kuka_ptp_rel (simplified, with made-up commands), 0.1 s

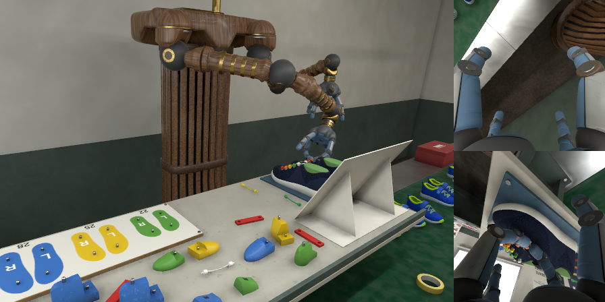R joints -35 87 -118 62 93 -105 100, 486 245 77, 18 -64 -75, 97 1 23, 5, tips 0 -11 162, 117 0 176, -1 13 163, -117 0 176. L joints -56 -66 102 136 81 -115 97, 266 605 220, 0 0 -100, 0 -100 0, 195, tips 0 110 179, 110 0 179, 0 -110 179, -110 0 179. Torso joints 491. Base. Camera 1336 -948 557, -74 60 -31, 62 79 4

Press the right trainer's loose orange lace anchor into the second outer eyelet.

R: PTP_REL {A1 -0.04, A2 -0.06, A3 -0.01, A4 -0.18, A5 -0.05, A6 0.02, A7 -0.12}
R: GRIP(0.0)
R: SET_middle({middle_x -0.1, middle_y -1.8, middle_z -1.3})
